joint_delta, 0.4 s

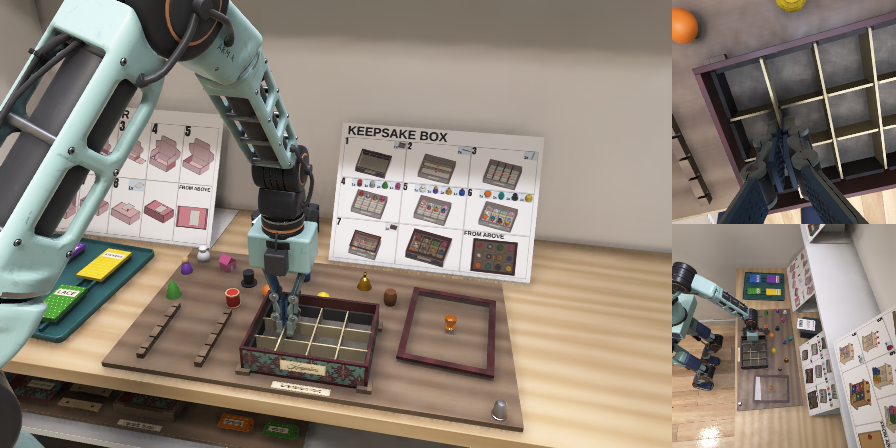R joints 25 35 22 109 -19 40 -4, 495 -65 57, 0 0 -100, 19 -98 0, 1. Torso joints 355. Base. Camera -121 -385 626, 82 31 -48, 36 -93 2

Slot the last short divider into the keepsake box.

R491517490501491481508499 B500500500
